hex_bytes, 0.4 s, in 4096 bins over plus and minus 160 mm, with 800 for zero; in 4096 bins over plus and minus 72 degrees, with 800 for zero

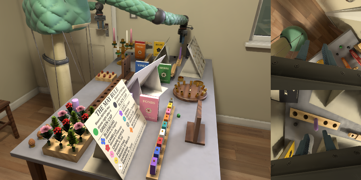R 457 547 2039, 0 100 0, 23 0 -97, 36. L -367 458 2284, 1 100 0, 96 -1 28, 36. Base. Camera 750, 0 47 88, 100 0 0

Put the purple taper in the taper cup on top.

8048099F5800800800AB5800800800800800800ACB800800800
